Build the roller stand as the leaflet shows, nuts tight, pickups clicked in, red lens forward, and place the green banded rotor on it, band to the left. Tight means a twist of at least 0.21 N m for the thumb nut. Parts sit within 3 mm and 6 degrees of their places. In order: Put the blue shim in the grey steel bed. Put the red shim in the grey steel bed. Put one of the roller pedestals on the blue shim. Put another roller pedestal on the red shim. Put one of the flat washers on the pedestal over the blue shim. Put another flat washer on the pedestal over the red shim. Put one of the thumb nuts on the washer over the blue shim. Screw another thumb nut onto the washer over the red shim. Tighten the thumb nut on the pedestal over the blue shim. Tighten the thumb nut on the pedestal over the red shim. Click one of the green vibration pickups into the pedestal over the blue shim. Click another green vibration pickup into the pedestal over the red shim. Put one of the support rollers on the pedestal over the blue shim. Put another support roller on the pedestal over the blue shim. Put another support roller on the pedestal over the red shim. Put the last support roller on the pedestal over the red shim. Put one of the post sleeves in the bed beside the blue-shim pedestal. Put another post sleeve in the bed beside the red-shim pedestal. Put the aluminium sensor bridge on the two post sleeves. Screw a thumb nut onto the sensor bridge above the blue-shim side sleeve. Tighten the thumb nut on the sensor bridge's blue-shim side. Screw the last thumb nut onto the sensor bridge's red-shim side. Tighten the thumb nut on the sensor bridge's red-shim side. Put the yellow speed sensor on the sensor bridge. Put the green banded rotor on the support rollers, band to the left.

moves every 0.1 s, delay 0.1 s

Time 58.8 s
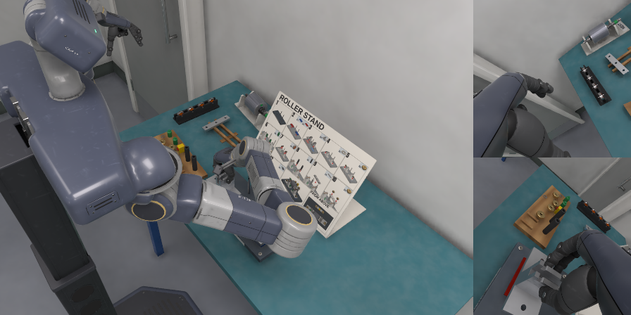C546 R486751471498600502440497580019t514529624i523563626m506564625r490542556l478542551e523687377 L400691570500600500420500439096t515511623i523396625m506394625r490460566l478461560e333682509

R500509498
R499508499
R499504499
hold
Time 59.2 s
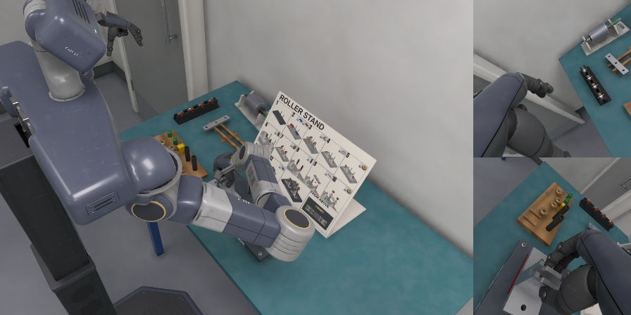C546 R486754471498600502440497580019t514529624i523563626m506564625r490542556l478542551e522689377 L400691570500600500420500439096t515511623i523396625m506394625r490460566l478461560e333682509

hold
R500498498
hold
R500498498
R500498498
hold
R500498498
hold
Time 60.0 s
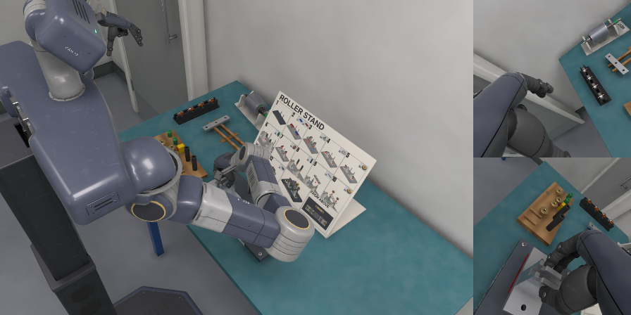C546 R486754471498600503440497580019t514529624i523563626m506564625r490542556l478542551e522689376 L400691570500600500420500439096t515511623i523396625m506394625r490460566l478461560e333682509

hold
R500504498
R500510498
R500512499
